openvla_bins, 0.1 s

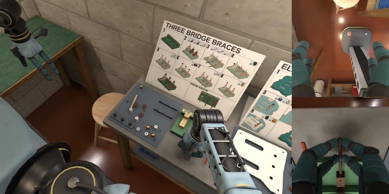R 169 196 692, -2 59 81, -85 -44 30, 2, tips 19 -10 130, 19 9 131, -19 9 131, -19 -9 131. L -404 -112 695, -2 59 81, 86 43 -29, 112, tips 19 66 131, 19 -66 131, -19 -66 131, -19 66 131. Base. Camera 1553, 2 -59 -81

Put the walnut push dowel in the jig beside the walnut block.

129 127 129 128 128 128 0 128 128 128 128 128 128 128 128 128 128 128 128 128 128 128 128 128 128 255 128 128 128 128 128 128 128 128 128 128 128 128 128 128 128
